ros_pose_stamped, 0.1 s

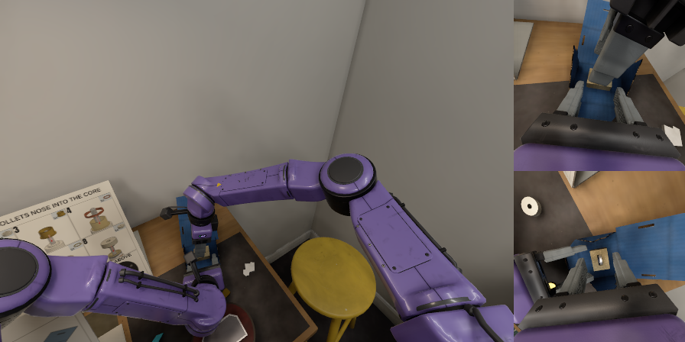R 555 -10 57, 2 21 -98, 100 -9 0, 48. L 517 -12 19, 84 -7 -54, -8 -100 0, 56. Base. Camera 126 -31 669, 72 -28 -64, -36 -93 0
right_pose: {position: {x: 0.5546, y: -0.0102, z: 0.0571}, orientation: {x: -0.733, y: -0.672, z: -0.078, w: 0.069}}
right_gripper: {position: 0.0482}
left_pose: {position: {x: 0.5168, y: -0.0116, z: 0.0191}, orientation: {x: 0.876, y: -0.036, z: 0.481, w: 0.021}}
left_gripper: {position: 0.0561}
base: {forward: 0.0000, left: 0.0000, turn_left: 0.000}

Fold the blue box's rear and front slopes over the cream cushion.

right_pose: {position: {x: 0.5566, y: -0.0110, z: 0.0749}, orientation: {x: -0.733, y: -0.672, z: -0.075, w: 0.070}}
left_pose: {position: {x: 0.5175, y: -0.0103, z: 0.0092}, orientation: {x: 0.882, y: -0.035, z: 0.469, w: 0.021}}
